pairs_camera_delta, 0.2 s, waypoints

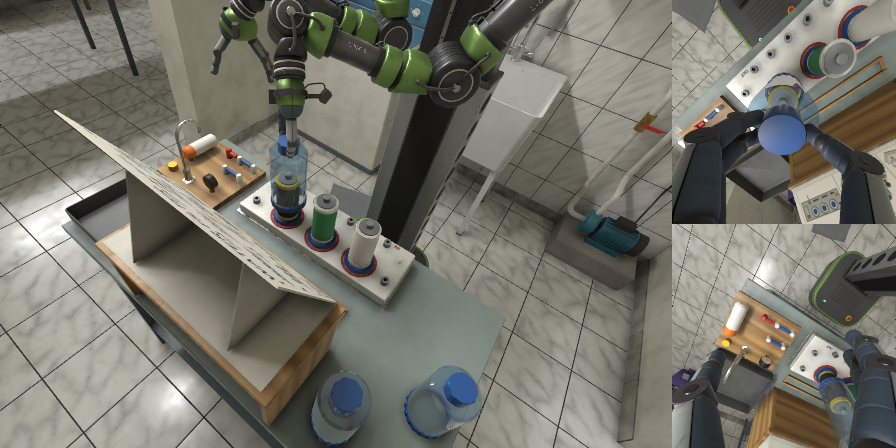R -249 -407 894, -12 64 76, 99 7 10, 126, tips 0 -75 145, 12 74 146, -12 74 146. L -105 -180 748, -12 64 76, 18 77 -62, 39, tips 0 28 144, 12 -29 146, -12 -28 146. Base. Camera 750, 12 -64 -76

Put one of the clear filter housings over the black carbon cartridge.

R: position x=+1 y=+0 z=+0 thumb thumb_x=+0 thumb_y=+0 thumb_z=+0 index index_x=+0 index_y=-1 index_z=+0 middle middle_x=+0 middle_y=-1 middle_z=+0 | L: position x=-5 y=+26 z=+30 rotation rx=+1.6 ry=-8.6 rz=-10.4 grip=-14 thumb thumb_x=+0 thumb_y=-20 thumb_z=-6 index index_x=+0 index_y=+18 index_z=-5 middle middle_x=+0 middle_y=+18 middle_z=-5 | base forward=-1 left=-1 turn_left=+0.0
